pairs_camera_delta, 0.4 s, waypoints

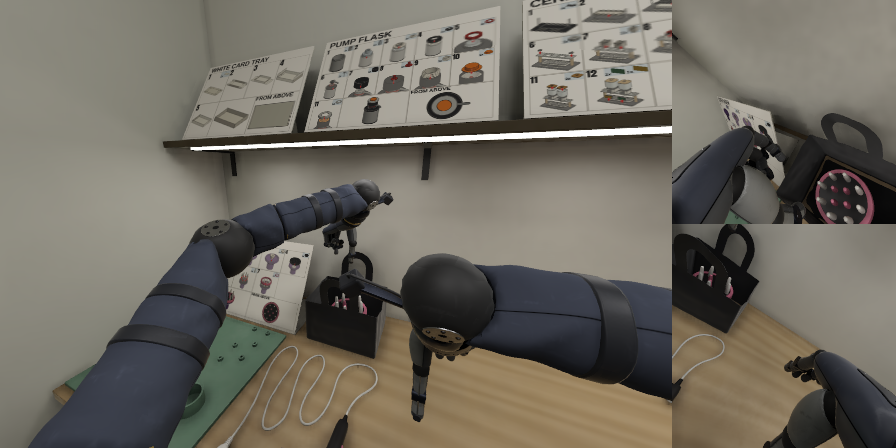R 137 228 341, 0 97 25, 52 -21 83, 96, tips 15 -12 123, 21 106 124, 4 106 125, -13 107 122, -28 104 102. L 22 91 670, 3 95 31, 59 23 -77, 35, tips 15 -13 125, 15 -84 125, 6 -44 74, -10 -40 66, -21 -39 60. Base. Head 32 14. Camera 540, 0 -97 -25

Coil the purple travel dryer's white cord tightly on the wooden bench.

R: position x=+0 y=+0 z=+0 | L: position x=-33 y=+8 z=-39 rotation rx=-0.7 ry=+15.5 rz=+4.9 grip=-9 thumb thumb_x=+0 thumb_y=-5 thumb_z=+0 index index_x=+0 index_y=+8 index_z=+0 middle middle_x=+0 middle_y=+0 middle_z=+0 ring ring_x=+0 ring_y=+0 ring_z=+0 little little_x=+0 little_y=+0 little_z=+0 | base forward=+0 left=+0 turn_left=+0.0
